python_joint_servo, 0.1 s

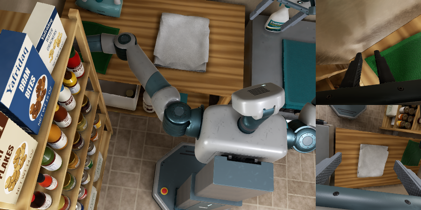R joints 125 26 -68 94 -49 103 -94, 439 -43 1455, 0 31 -95, 0 95 31, 128. L joints 78 32 99 67 119 66 -40, 452 923 915, 26 36 -90, 90 -44 8, 30. Torso joints 755. Camera -327 325 2403, 37 0 -93, 12 -99 5
right.servo_j([2.190, 0.457, -1.180, 1.634, -0.847, 1.793, -1.641])
right.gripper.move(0.128)
left.servo_j([1.360, 0.560, 1.731, 1.163, 2.074, 1.151, -0.704])
left.gripper.move(0.030)
torso.move(0.755)

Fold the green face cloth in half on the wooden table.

right.servo_j([2.190, 0.459, -1.180, 1.634, -0.847, 1.793, -1.641])
left.servo_j([1.309, 0.566, 1.777, 1.135, 2.107, 1.112, -0.709])
